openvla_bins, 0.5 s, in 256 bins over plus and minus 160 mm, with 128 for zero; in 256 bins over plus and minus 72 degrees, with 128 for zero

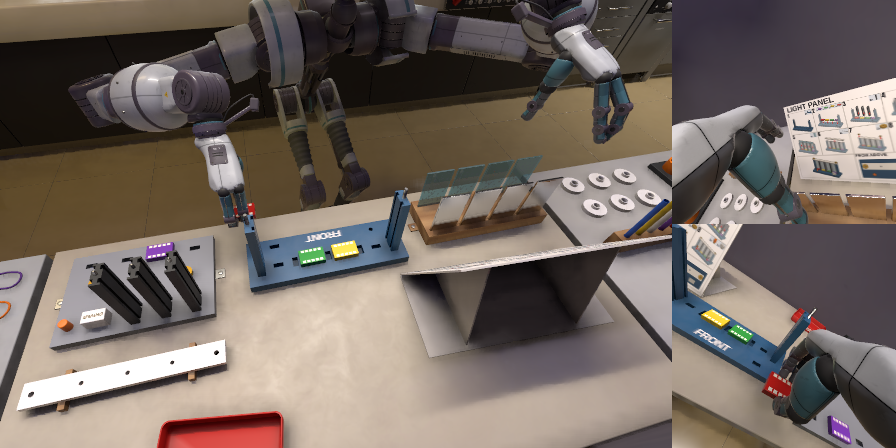R -220 -36 775, 0 65 76, 24 74 -63, 32, tips 22 33 153, 30 85 154, 5 85 154. L 455 -202 676, -1 80 60, -61 -48 63, 119, tips 21 14 152, 30 -130 154, 6 -130 154. Camera 669, 2 -63 -78

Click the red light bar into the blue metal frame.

202 118 138 128 128 128 37 128 128 128 128 128 128 128 128 128 128 128 128 128 128 128 255 128 128 128 128 128 128 128 128 128
